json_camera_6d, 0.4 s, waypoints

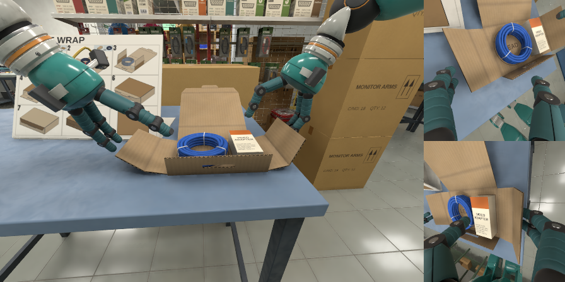R 133 -46 382, -46 76 45, 89 39 24, 85, tips 0 -52 145, 12 50 147, -12 50 147. L -141 -9 299, 47 61 64, 86 -14 -49, 126, tips 0 76 146, 12 -74 146, -12 -74 147. Base. Head -25 27. Camera 1067, 0 -89 -46
{"right": {"position": [0.133, -0.046, 0.382], "rotation": [-0.008, -0.515, 0.857, 0.886, 0.394, 0.244], "gripper": 0.085, "thumb": [0.000, -0.052, 0.145], "index": [0.012, 0.050, 0.147], "middle": [-0.012, 0.050, 0.147]}, "left": {"position": [-0.141, -0.009, 0.299], "rotation": [0.209, -0.784, 0.585, 0.858, -0.140, -0.494], "gripper": 0.126, "thumb": [0.000, 0.076, 0.146], "index": [0.012, -0.074, 0.146], "middle": [-0.012, -0.074, 0.147]}, "base": [0.000, 0.000, 0.000], "head": [-0.435, 0.473]}

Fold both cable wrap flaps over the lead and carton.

{"right": {"position": [0.132, -0.046, 0.382], "rotation": [-0.007, -0.515, 0.857, 0.886, 0.394, 0.245], "gripper": 0.084, "thumb": [0.000, -0.052, 0.145], "index": [0.012, 0.050, 0.147], "middle": [-0.012, 0.049, 0.147]}, "left": {"position": [-0.129, 0.000, 0.297], "rotation": [0.303, -0.769, 0.563, 0.836, -0.069, -0.544], "gripper": 0.126, "thumb": [0.000, 0.076, 0.146], "index": [0.012, -0.074, 0.146], "middle": [-0.012, -0.073, 0.147]}, "base": [0.000, 0.000, 0.000], "head": [-0.436, 0.473]}
